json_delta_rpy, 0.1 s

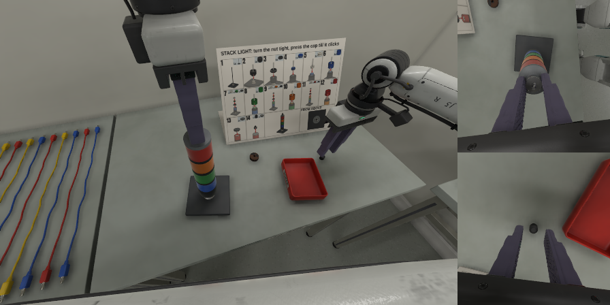R 465 -351 46, 0 0 -100, -26 97 1, 34. L 364 31 269, -1 -1 -100, -99 -17 1, 25. Base. Head -5 52. Camera 145 -7 481, 61 -5 -79, -9 -100 0

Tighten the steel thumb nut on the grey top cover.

{"left": {"grip": 0.31}}
